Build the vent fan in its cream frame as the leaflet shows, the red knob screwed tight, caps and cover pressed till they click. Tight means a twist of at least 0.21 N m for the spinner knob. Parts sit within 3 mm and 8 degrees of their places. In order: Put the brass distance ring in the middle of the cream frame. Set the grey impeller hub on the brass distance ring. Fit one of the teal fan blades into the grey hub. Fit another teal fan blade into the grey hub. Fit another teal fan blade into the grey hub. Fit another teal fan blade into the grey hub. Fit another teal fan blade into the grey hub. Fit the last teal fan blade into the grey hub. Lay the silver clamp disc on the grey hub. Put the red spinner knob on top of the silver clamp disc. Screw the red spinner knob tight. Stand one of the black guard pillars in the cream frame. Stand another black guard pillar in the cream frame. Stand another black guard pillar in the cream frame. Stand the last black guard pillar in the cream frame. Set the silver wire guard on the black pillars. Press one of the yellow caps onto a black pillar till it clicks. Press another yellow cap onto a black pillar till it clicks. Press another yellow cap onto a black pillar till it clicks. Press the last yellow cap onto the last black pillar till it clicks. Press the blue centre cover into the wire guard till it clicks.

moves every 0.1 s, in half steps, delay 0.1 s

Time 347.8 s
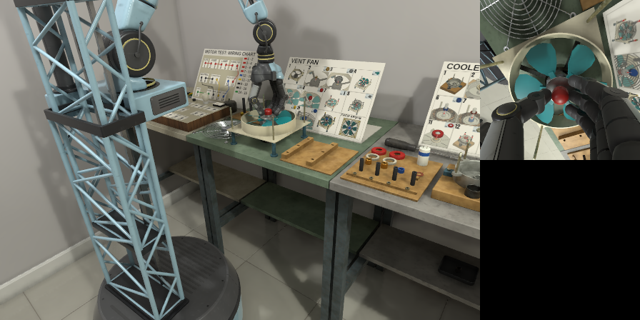C527 R522599550500600500594500535028t500474676i530522678m500526678r470521678e466429553

Rt500522490i500490496m500485495r500490496
R502498501500506500500t500524490i500490496m500484495r500490496
R502498501500516500500i500493498m500483495r500493498
R503498502500534500500m500482495
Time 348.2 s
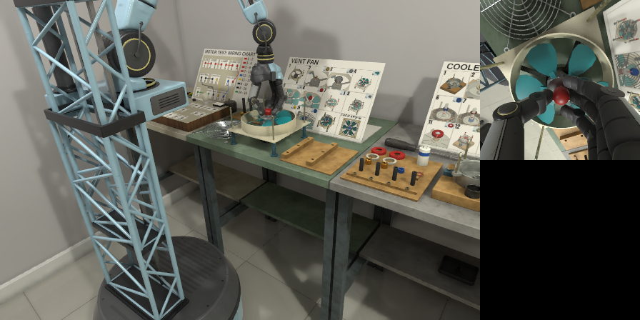C527 R521599550500600500594500533025t500477675i530512674m500526678r470511674e466429553

R503498502500556500500
R503498502500580500500t500520492m500482495
R503498502500598500500t500519493i500501501m500483495r500501501e483514550
R503498502498608499500t500517494i500502501m500484495r500502501
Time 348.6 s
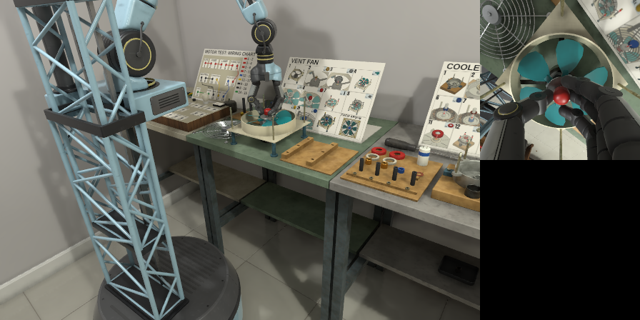C527 R521599550500600500599500490025t500478675i530510674m500526678r470509674e465429557

R502500501498612499500t500516494i500503501r500502501
R503500499500614500500t500514495i500503501m500485496r500503501
R503500499500612500500t500512496i500503501m500485496
R501500498499608502500t500512496m500486497r500502501
